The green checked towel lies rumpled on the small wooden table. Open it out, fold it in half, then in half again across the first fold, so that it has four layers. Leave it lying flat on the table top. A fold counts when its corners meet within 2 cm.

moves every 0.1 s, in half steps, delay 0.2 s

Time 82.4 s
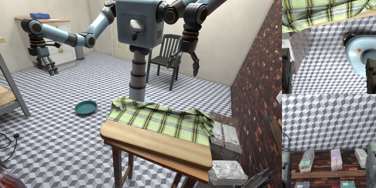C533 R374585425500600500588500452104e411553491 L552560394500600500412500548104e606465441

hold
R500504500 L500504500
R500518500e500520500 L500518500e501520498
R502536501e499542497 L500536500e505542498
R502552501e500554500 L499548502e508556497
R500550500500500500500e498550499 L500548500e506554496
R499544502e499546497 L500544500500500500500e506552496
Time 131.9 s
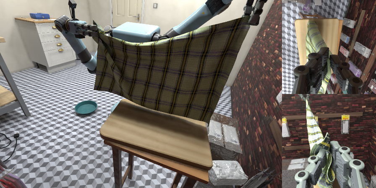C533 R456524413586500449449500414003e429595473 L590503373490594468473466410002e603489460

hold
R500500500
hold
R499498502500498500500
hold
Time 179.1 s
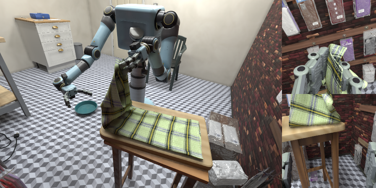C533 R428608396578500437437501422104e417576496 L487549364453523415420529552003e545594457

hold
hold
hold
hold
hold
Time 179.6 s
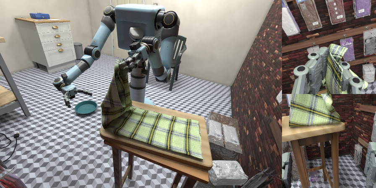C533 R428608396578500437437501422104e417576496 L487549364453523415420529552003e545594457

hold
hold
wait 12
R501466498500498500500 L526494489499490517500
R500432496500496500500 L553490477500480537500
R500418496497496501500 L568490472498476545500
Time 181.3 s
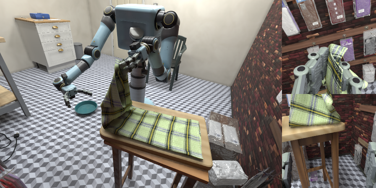C533 R428606396578500438438501422104e418577497 L489549363454520413417525550003e548594457

R500424496498496499500 L568494472498476545500
R500426494497494497500 L565500473498476545500
R501426492497494497500 L568506472497476544500
R499430491497494497500 L570510473496478546500
R499432491497492497500 L570514473497482549500
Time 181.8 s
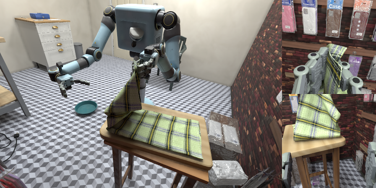C533 R428587394581499441441500419104e418578498 L505548356467504406406491532003e567593458

R500432489497492497500 L572520474497482549500
R502432490497494497500 L573526476498484547500
R502434490497494497500 L574530479497484549500
R502434490497494497500 L574534479497486549500
R500436489498494495500 L571538480498488547500
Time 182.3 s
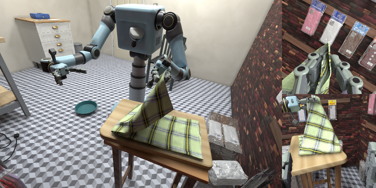C533 R428567391584495447447500416104e416572493 L526554348485490402417447518003e583589461

R500438489497494497500 L570542484498488545500
R501438487497494497500 L567546489501488544500
R503442488 L560544491500490541500
R502466494499498497500 L537528494500494526500
R501488498
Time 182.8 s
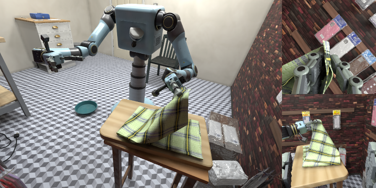C533 R428552388587492451451500413104e414564487 L543564344499486401441420512003e591586464

R498500499500500500500 L501500503
hold
hold
hold
hold
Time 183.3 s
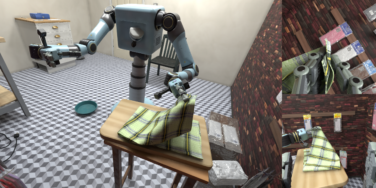C533 R429549387587491452451500413104e414563486 L546567344501486401447416511003e592586464

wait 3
L495494502
L470470514503506493500
L445444529506512485500
L431430536508514482500
L426432536506516481500
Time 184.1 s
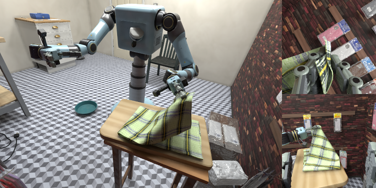C533 R429549387587491451451500413104e414563486 L538559348495489401441420512003e591586463

L424436535505518478500
L421440538504520476500
L416444539504522476500
R499498502 L413454537501522477500
L405468534500524478500
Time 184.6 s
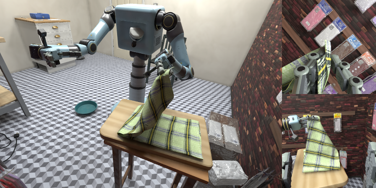C533 R429549387587491451451500413104e414563486 L519544357479496402429431518003e579590459

L400482527501526481500
L401508513502526486500
L411534495502524494500
L439556470505520509500
L470568446505516519500
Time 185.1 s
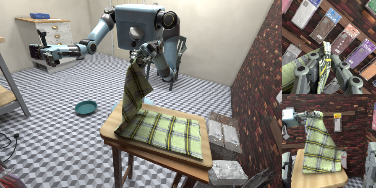C533 R428549387587491451451500413104e414563486 L494544361459502409426441532003e553596461

L500572433504510526500
L521572431505504530500
L533568431505500530500
L544566432505498528500
L548566431510494528500
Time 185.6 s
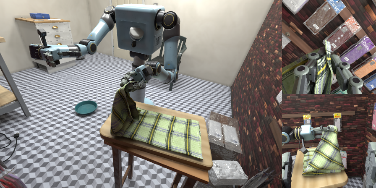C533 R428549387587491451451500413104e414563486 L493562344452494412444425535003e559594458

L551568435515490526500
L553568442523486518500
L556568450530484511500
L562566461537484505500
L564562471536486502500
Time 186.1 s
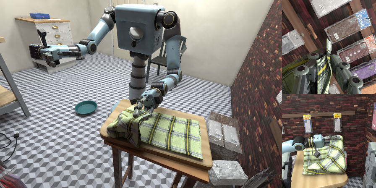C533 R428549387587491451451500413104e414563486 L507580328461501408458411517003e563590452

L563556479534488501500
L561552484530490500500
L560548491529492499500
L557542494524494499500
L534524497516496498500
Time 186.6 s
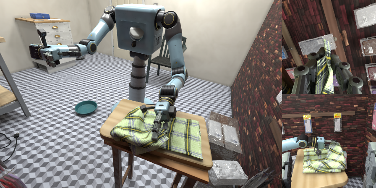C533 R428549387587491451451500413104e414563486 L524595322471528409458410486003e571586448

L512506498
hold
hold
hold
hold
L531504515498492504500
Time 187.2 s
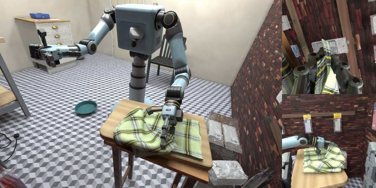C533 R428549387587491451451500413104e414563486 L528598321472535410458412479003e573585446

L560508527500482506500
L573508533501478507500
L572508535501478507500
L569508538500478506500
L566506543499478508500
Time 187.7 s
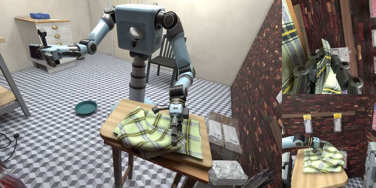C533 R428549387587491451451500413104e414563486 L544600329485534407467410472003e585584453

L565506547501480509500
L560504547501480507500
L557504550501480507500
L553504550500480506500
L548506551500482506500
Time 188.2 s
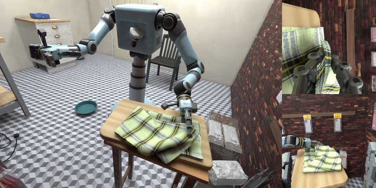C533 R428549387587491452451500413104e414563486 L560602342500534406479408467003e601578462

L543506548502484505500
L537506546503486503500
L532506544501488503500
L521504528501492503500
hold
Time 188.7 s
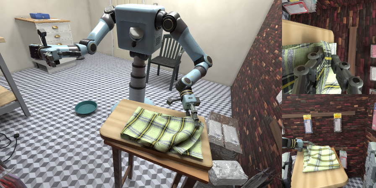C533 R428549387587491452451500413104e414563486 L570603354510535407487408464003e613570468

hold
hold
hold
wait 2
L504502500516498503500
L509504499534498506500
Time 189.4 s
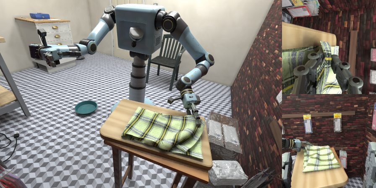C533 R428549387587491451451500413104e414563486 L571603354511535407487408463003e614569469

L508504501542498509500
L508504501542496509500
L508504501541496506500
L508504501540498508500
L510504502542498509500
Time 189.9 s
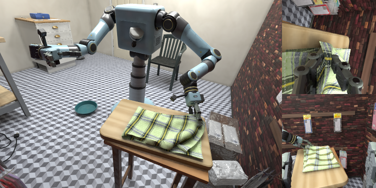C533 R428549387587491451451500413104e414563486 L573605354511562423494423437003e617557458

L508502501538498507500
L504500502524498506500
hold
hold
hold
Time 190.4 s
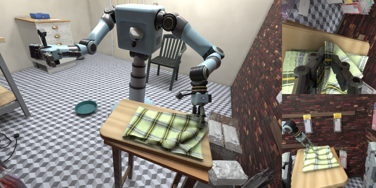C533 R428549387587491451451500413104e414563486 L574606355507583445500444417003e615555452

hold
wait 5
L499498502500500500515
hold
hold
hold
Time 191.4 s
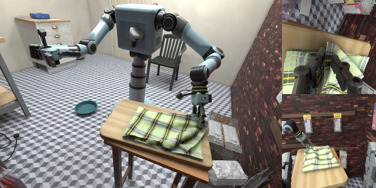C533 R428549387587491451451500413104e414563486 L574605355507583444500444417013e615555452

L500500500500500500504
L501486509499500497500
L500464520498498495505
L499446528499496491500
L497440527500496489517
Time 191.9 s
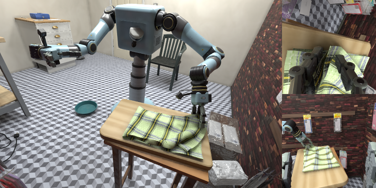C533 R428549387587491451451500413104e414563486 L574602357509582444499444417027e618550452

L489440506501498492500
L476442479502502496531
L465450455502508501500
L456458438503512503500
L463472450503512503500
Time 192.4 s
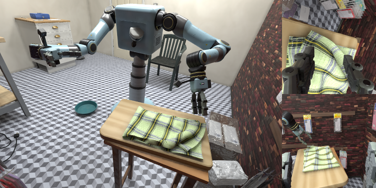C533 R429549387587491451451500413104e414563486 L570587355513582444495444417064e614552447

L478488475
R501498503
hold
L499498502498500499483
L496502488499506497500
